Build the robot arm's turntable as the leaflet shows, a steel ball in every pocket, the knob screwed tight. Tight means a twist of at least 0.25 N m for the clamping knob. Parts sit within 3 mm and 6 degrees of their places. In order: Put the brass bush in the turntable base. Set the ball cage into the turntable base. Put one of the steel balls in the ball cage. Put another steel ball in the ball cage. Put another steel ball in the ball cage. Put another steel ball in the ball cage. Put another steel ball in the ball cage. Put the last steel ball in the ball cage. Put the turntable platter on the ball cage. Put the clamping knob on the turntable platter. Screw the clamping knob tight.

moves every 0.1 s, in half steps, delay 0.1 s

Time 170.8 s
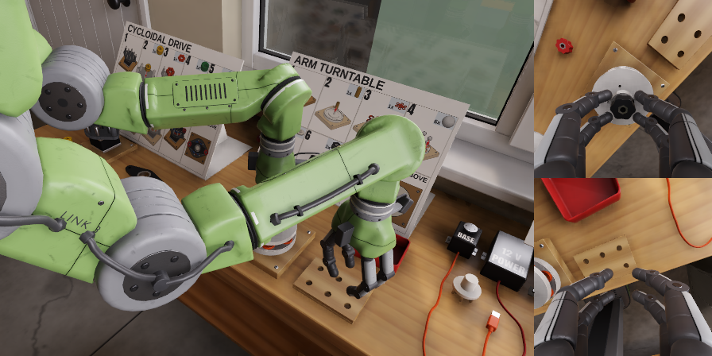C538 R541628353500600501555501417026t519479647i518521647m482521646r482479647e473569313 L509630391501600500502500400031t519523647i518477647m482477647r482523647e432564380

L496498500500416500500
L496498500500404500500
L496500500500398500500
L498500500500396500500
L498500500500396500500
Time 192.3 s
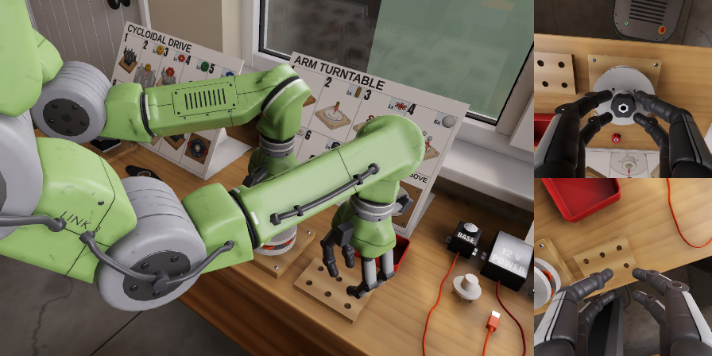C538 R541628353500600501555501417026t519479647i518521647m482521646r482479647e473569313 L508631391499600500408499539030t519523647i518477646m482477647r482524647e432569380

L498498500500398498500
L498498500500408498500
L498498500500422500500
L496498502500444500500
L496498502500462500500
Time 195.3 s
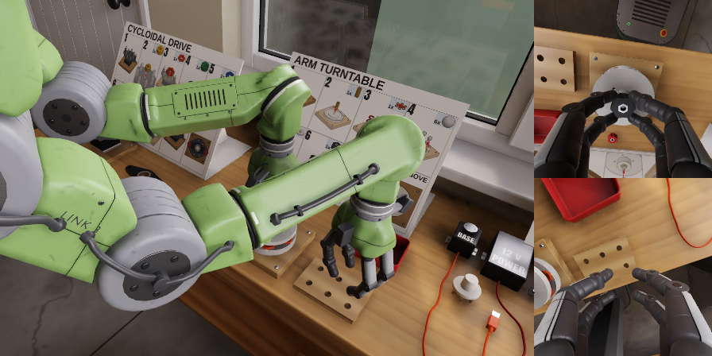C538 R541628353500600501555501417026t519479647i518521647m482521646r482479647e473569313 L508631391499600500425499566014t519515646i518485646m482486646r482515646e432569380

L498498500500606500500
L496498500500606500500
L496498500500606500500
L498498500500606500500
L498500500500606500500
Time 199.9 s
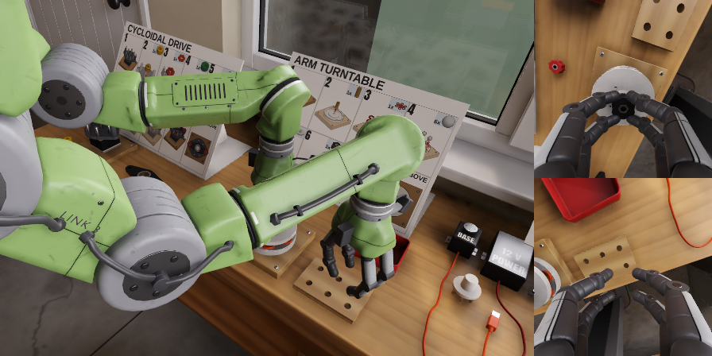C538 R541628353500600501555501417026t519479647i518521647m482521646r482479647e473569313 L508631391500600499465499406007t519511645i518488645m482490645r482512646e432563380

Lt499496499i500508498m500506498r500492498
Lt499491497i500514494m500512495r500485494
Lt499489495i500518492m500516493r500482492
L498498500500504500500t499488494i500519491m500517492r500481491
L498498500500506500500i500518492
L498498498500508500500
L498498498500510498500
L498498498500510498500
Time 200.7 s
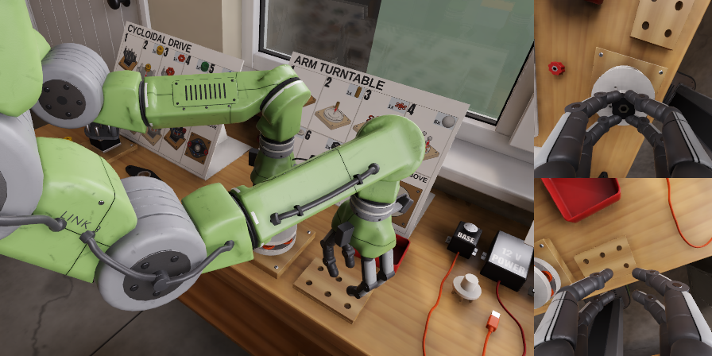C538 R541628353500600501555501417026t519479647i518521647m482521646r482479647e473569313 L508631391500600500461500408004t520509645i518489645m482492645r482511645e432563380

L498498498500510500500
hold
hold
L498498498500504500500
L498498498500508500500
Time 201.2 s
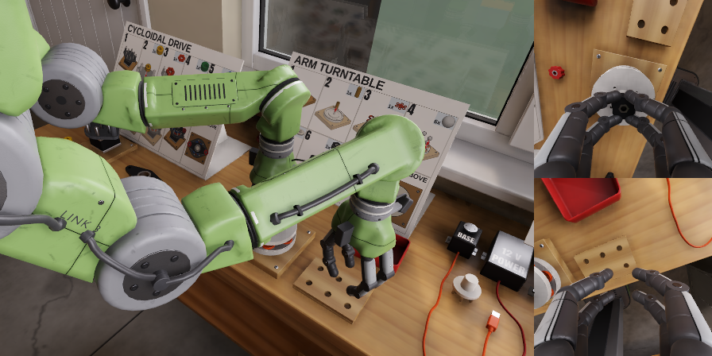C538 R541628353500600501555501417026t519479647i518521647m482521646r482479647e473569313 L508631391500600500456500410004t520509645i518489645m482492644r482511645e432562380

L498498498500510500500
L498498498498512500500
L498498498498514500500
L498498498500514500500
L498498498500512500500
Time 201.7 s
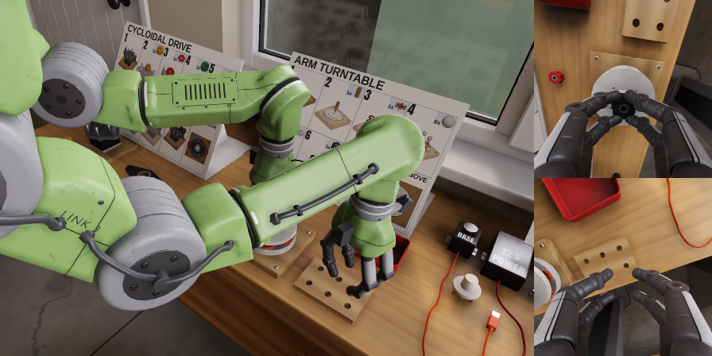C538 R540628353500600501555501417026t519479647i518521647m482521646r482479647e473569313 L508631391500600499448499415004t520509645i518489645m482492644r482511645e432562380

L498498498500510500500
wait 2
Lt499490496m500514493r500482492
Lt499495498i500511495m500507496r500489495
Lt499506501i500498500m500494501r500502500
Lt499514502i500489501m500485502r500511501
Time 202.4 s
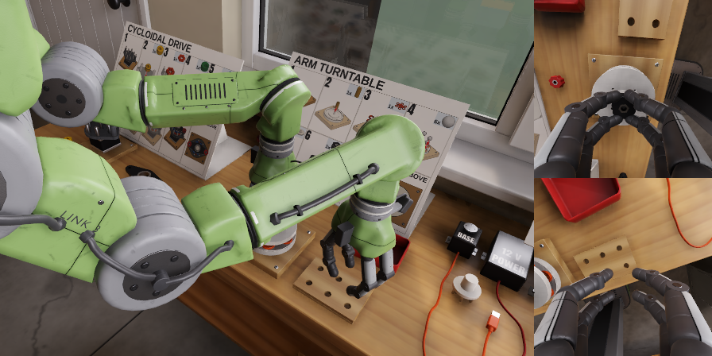C538 R540628353500600501555501417026t519479647i518521647m482521646r482479647e473569313 L508631391500600500444499417004t521509645i518489645m482492644r482511645e432562380

L498498498t499515502i500487501m500483502r500513501
Lt498514501i500487501m500483502r500513501
Lt499505500i500494501m500491501r500506501
Lt499500500i500499500m500498500r500501500
L496498500500498498500i500501500m500502500r500499500
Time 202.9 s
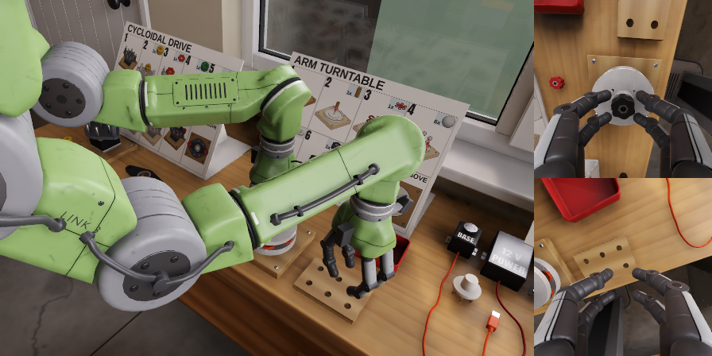C538 R541628352500600501555501417026t519479647i518521647m482521646r482479647e473569313 L508631391500600500444499417035t519525646i518475646m482474647r482525646e432562380

L496498500500488498500
L498500500500476500500
L498500500500458500500
L498500500500440500500
L496498500500422500500
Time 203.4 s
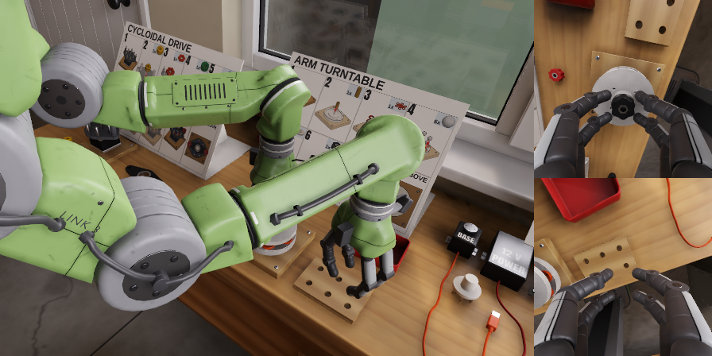C538 R541628353500600501555501417026t519479647i518521647m482521646r482479647e473569313 L508631391500600500464500407032t518524647i518476646m482476646r482524646e432563380

L498498502500410500500
L498498502500406500500
L498498500500404498500
L496498500500404498500
L496500500500406500500
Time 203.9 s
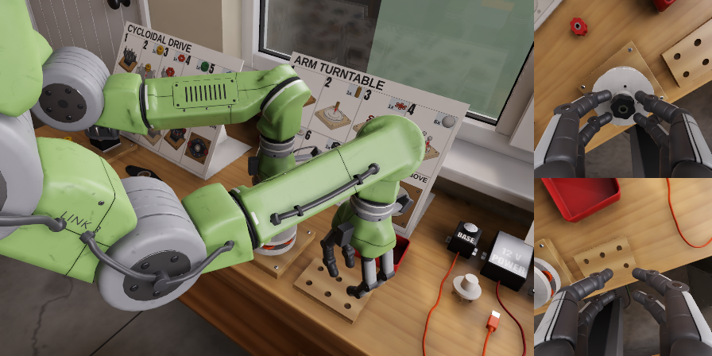C538 R541628353500600501555501417026t519479647i518521647m482521646r482479647e473569313 L508631391501600500543499410032t518524647i518476646m482476646r482524646e431565380

L498498500500416500500
L498498500502430500500
L498500500502448500500
L498498500500464500500
L498498500500482500500
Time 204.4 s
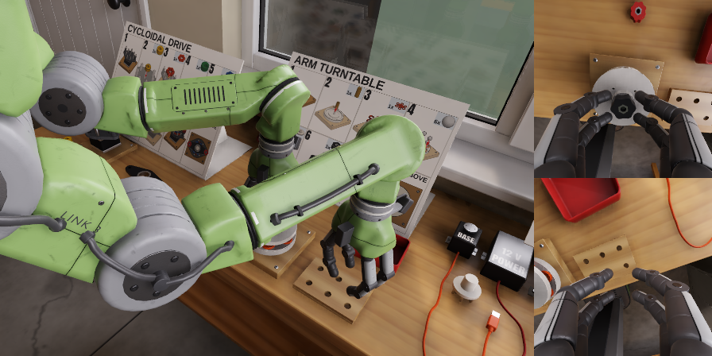C538 R541628353500600501555501417026t519479647i518521647m482521646r482479647e473569313 L508631392500600501588500453032t518523647i518476646m482476646r482524646e432565380

L498498500500494500500
hold
Lt500497500i500502500m500503500r500498500
Lt500495500i500504500m500505500r500496500
Li500504500r500496500
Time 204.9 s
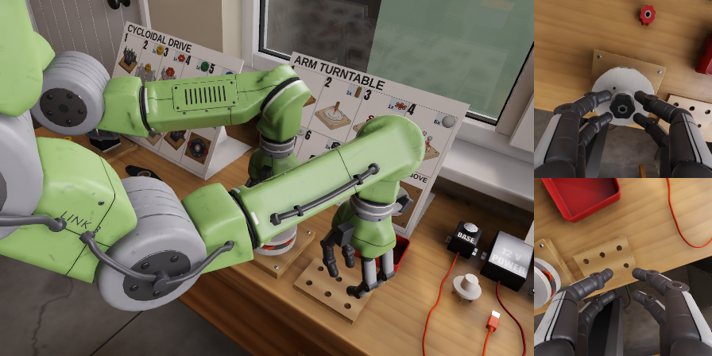C538 R541628353500600501555501417026t519479647i518521647m482521646r482479647e473569313 L508631392500600501591500458028t518521647i518477646m482478647r482522646e432565380

Lt500495500i500504500m500505500r500496500
Lt500495500i500504500m500505500r500496500
Lt500495500i500504500m500505500r500496500
Lt500495500i500504500m500505500r500496500
Lt500501500i500504500m500500499r500496500
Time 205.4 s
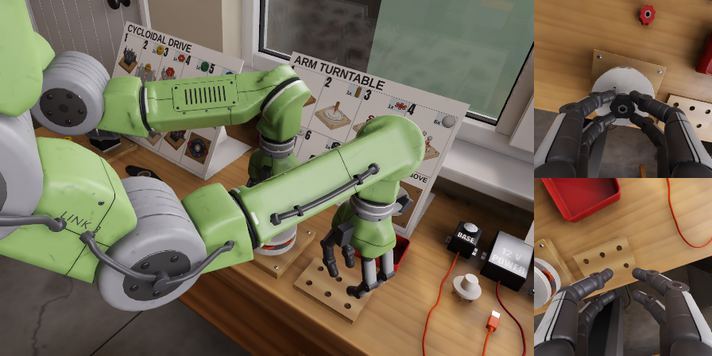C538 R541628353500600501555501417026t519479647i518521647m482521646r482479647e473569313 L508631392500600501591500458016t518515647i518483646m482483647r482517646e432565380

Li500504500m500500499r500496500
L496500500t500501499i500500501r500495500
Lt500492497i500508497m500510497r500493497
Lt500486495i500516493m500518493r500484493
Lm500518493
Lr500484493
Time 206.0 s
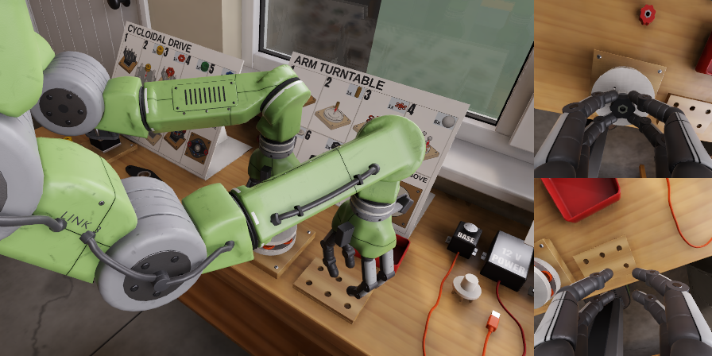C538 R541628353500600501555501417026t519479647i518521647m482521646r482479647e473569313 L508631392500600501591500458011t519513646i518486646m482485646r482514646e432565380

Li500516493m500517493
Lt500487495i500518492m500519492r500482492
Lt500486494i500519491m500521491r500481491
Lt500485494r500480491
L498498500500504500500t499484493i500520490m500522490r500479490
L498498500500508500500i500521490
L498498502500512500500m500523490
L496498500500518500500
L496498500500520500500
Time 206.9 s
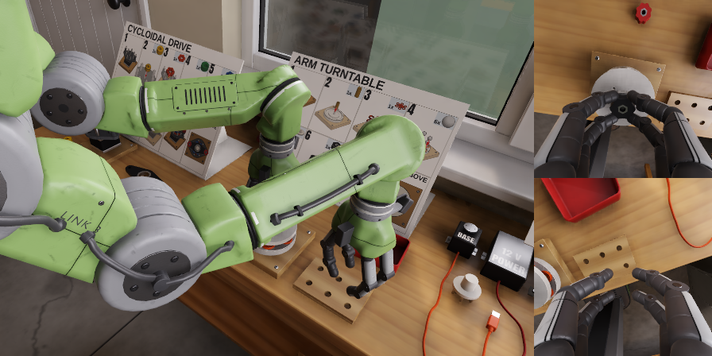C538 R541628353500600501555501417026t519479647i518521647m482521646r482479647e473569313 L508631392500600501587500450011t519513646i518486646m482487646r482514646e432565380

L498498500500520500500
L498498500500520500500m500520490r500477489
L498498500500520500500
L498498502500518500500
L498498502500516498500t498487494i500523489m500518491
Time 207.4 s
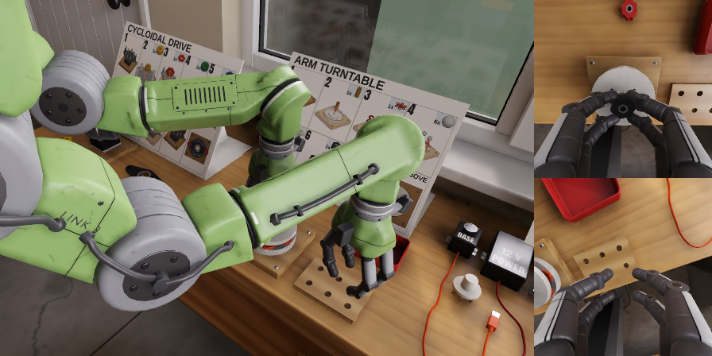C538 R540628353500600501555501417026t519479647i518521647m482521646r482479647e473569313 L508631391500600501577500437010t520511646i518485646m482489645r482512645e432565380

L500496502500514498500r501480491
L500496500500510500500
L500496500500506500500
hold
hold
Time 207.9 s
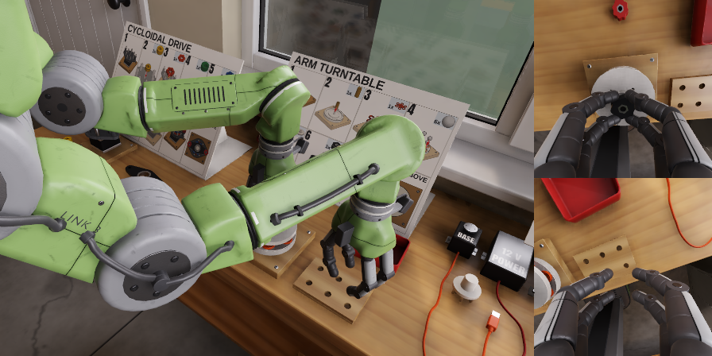C538 R541628353500600501555501417026t519479647i518521647m482521646r482479647e473569313 L508631391500600501572500431007t520510645i518486645m482490645r482511645e431565380

L498496502500504500500
L498496502500510500500
L500496500500516500500i501521490m501517492r501482491
L500496500500522500500t497488494i501521490m501516492r501483491
L500496500500524500500i501521490m501516492r501483492
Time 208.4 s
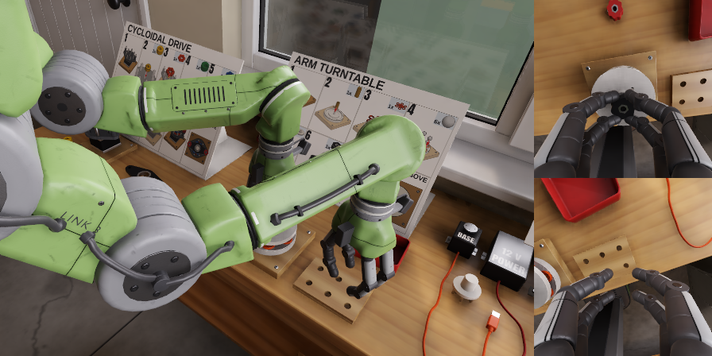C538 R541628353500600501555501417026t519479647i518521647m482521646r482479647e473569313 L508631391500600500565500424006t521509645i518487645m482491644r482509644e432565380

L500496500500524500500i501521490m501515492r501484492
L500496500500526498500i502521490m502515492r502485493
L500494500500526498500i502521490m502514492r502485493
L500494500500524500500i502521490m502514492r502485493
L502496500498522500500i502521490m502514492r502485493
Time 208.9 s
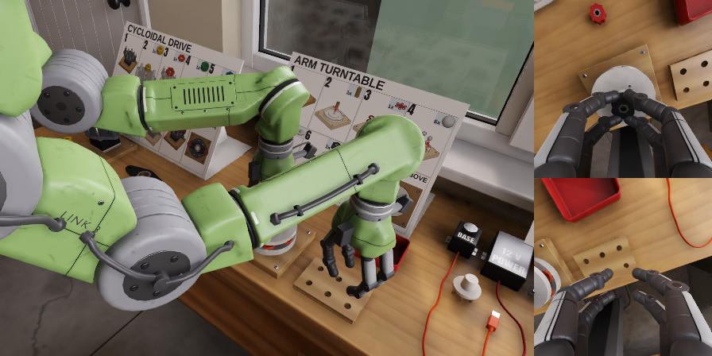C538 R541628353500600501555501417026t519479647i518521647m482521646r482479647e473569313 L508631391500600500548500412004t521508644i518487645m482493644r482509644e432564380

L500494500498520498500i502521490m502514493r502485493
L500494500500518498500i502521490m502514493r502485493
Li502521490m502513493r502485493
Lt495491495i503521490m503513493r503485493
Li503521490m503512493r503485493
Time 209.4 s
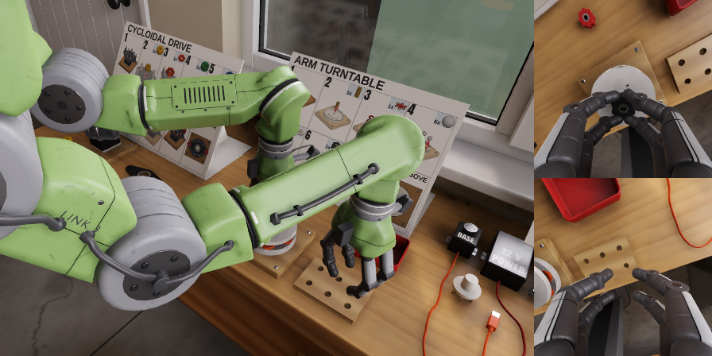C538 R541628353500600501555501417026t519479647i518521647m482521646r482479647e473569313 L508632391500600500539500408003t522507644i518488645m482494644r482509644e432564380

Li503521490m503513493r503485493
Li503521490m503513493r503485493
L502494500500506498500i503521490m503513493r503485494
L502494500500510498500i503521490m503513493r503486494
L502494500500514498500i504521490m504513493r504485493
L502494500500516498500i504521490m504512493r504485493
L502494498500516498500i504521490m504512493r504485493
L502494498500514498500i504521490m504512493r504485493
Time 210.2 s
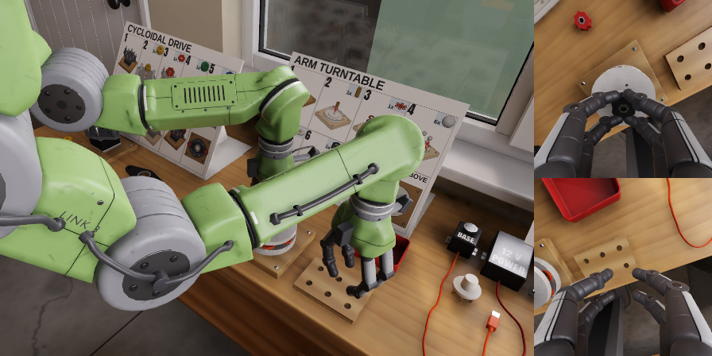C538 R540628353500600501555501417026t519479647i518521647m482521646r482479647e473569313 L508632391500600500531500405003t522507644i518488645m482494644r482509644e432564380

L502494500500514498500t497491495i500519491m500513492r500484492
L502494500500512498500
hold
hold
Lt497493496m500512493r500485492
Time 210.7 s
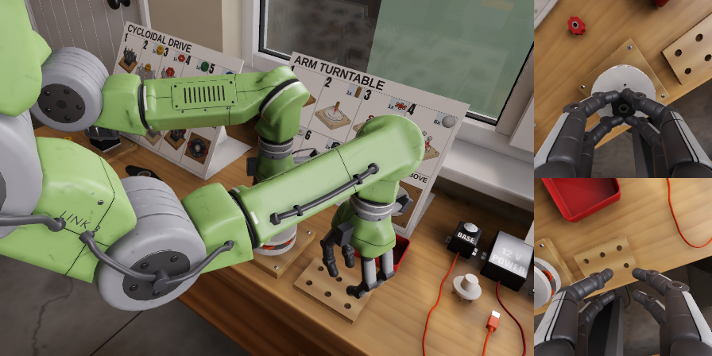C538 R540628353500600501555501417026t519479647i518521647m482521646r482479647e473569313 L508632391500600500524500403002t523505644i518487645m482495644r482509644e432564380

Lt497498498i500512494m500505496r500492495
Lt497510501i500498499m500491501r500505500
L502494498t497518503i500489501m500481503r500514502
Lt497520503i500487502m500478503r500516503
Lt497517502i500488502m500480502r500515502
Lt498506501i500494501m500489501r500507501
Lt499500500i500499500m500498500r500501500
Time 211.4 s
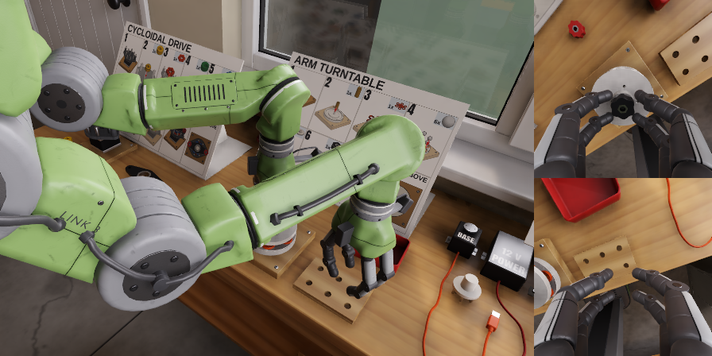C538 R541628352500600501555501417026t519479647i518521647m482521646r482479647e473569313 L509631391501600500523500403036t519527646i518475647m482474646r482526647e432564380

Lm500502500
Lm500503500
hold
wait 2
L498494500t500503500i500497500m500498500r500503500
L498486500
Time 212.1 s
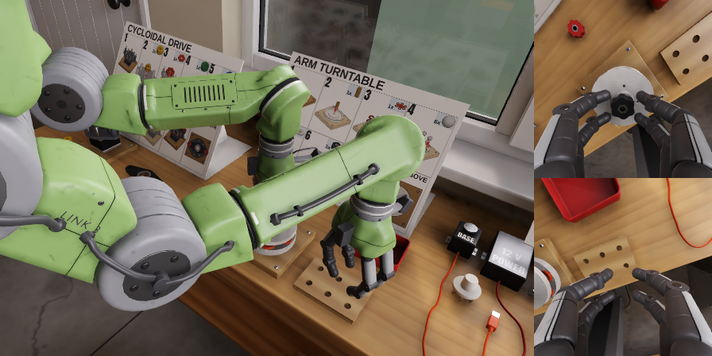C538 R541628353500600501555501417026t519479647i518521647m482521646r482479647e473569313 L508631391501600500523500403035t518525646i518475646m482474646r482525647e432564380

L496476500
L496468502i500499500r500501500
L498458500m500499500
L496452502
L487448507
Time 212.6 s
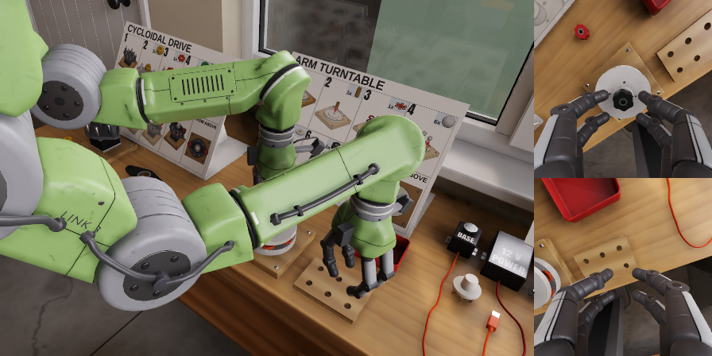C538 R541628353500600501555501417026t519479647i518521647m482521646r482479647e473569313 L508623391501600500523500403040t518528646i518472646m482472647r482528647e431562380

L476450513
L461462523
L448478532
L439486537
L435490540
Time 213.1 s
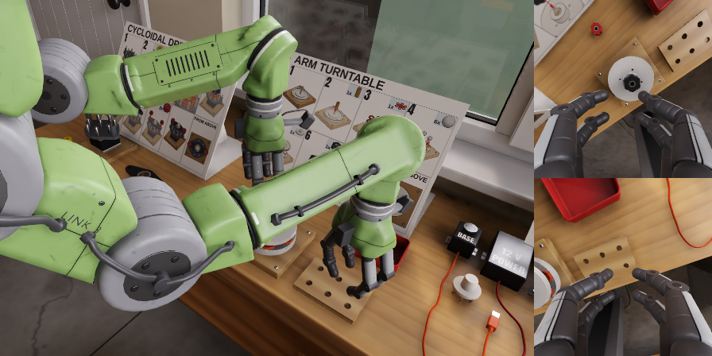C538 R541628353500600501555501417026t519479647i518521647m482521646r482479647e473569313 L500614397501600500523500403041t518528646i518472646m482472647r482528647e423562381

L435492540
L439492539
L443492537e464506502
L444494533e466506500
L448494532
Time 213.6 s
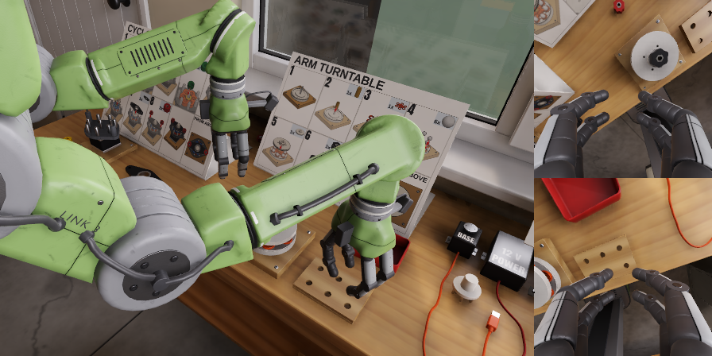C538 R540628353500600501555501417026t519479647i518521647m482521646r482479647e473569313 L484611407501600500523499403041t518528646i518472646m482472647r482528647e411563382

L452494528
L461496523
L468496518
L478496513
L485498508
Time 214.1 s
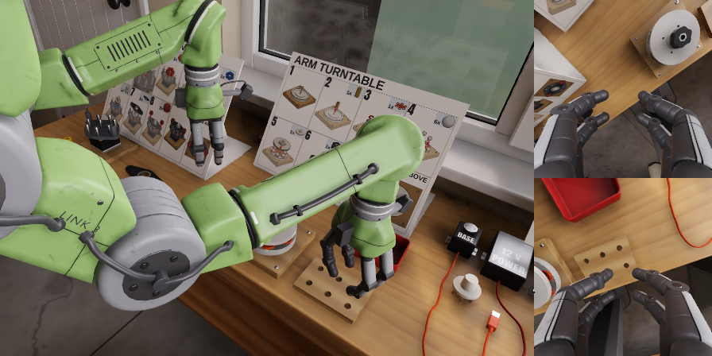C538 R540628353500600501555501417026t519479647i518521647m482521646r482479647e473569313 L474610413501600500523499403041t518528646i518472646m482472647r482528647e405563381

L492498503
hold
hold
hold
hold
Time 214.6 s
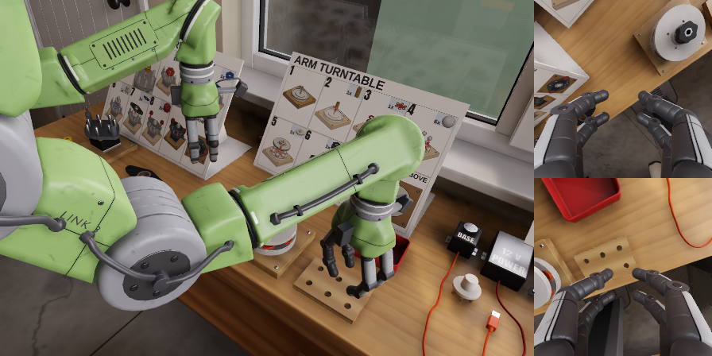C538 R540628353500600501555501417026t519479647i518521647m482521646r482479647e473569313 L473610414501600500523500403041t518528646i518472646m482472647r482528647e404563381

L498500500
hold
L498500498
L498500498
hold
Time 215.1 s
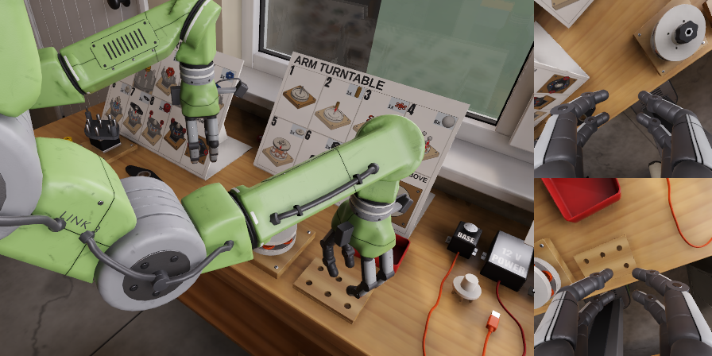C538 R540628353500600501555501417026t519479647i518521647m482521646r482479647e473569313 L473610414501600500523500403041t518528646i518472646m482472647r482528647e404563381

hold
hold
hold
hold
hold
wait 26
done
